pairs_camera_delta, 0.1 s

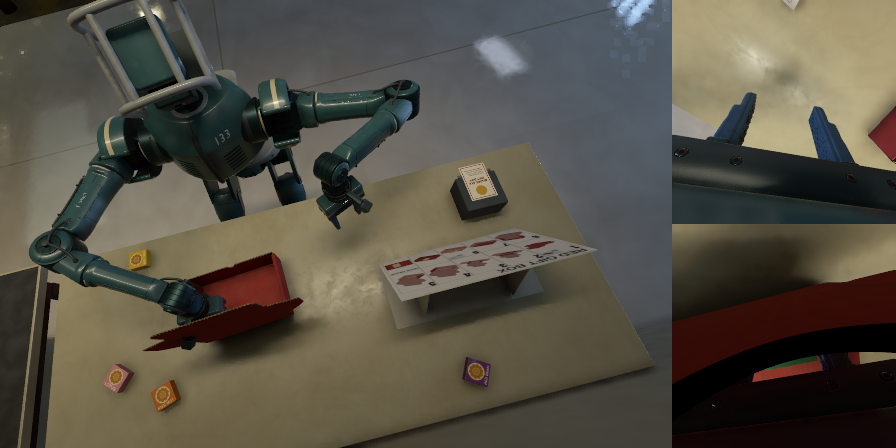R -328 274 915, 14 52 85, -96 29 -2, 56. L 30 -19 885, 20 48 86, -80 59 -14, 60. Base. Camera 962, -10 -36 -93

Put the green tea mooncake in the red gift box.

R: position x=+2 y=+6 z=+15 rotation rx=-0.1 ry=+0.0 rz=+0.0 grip=-3 | L: position x=+0 y=+0 z=+0 | base forward=+0 left=+0 turn_left=+0.0
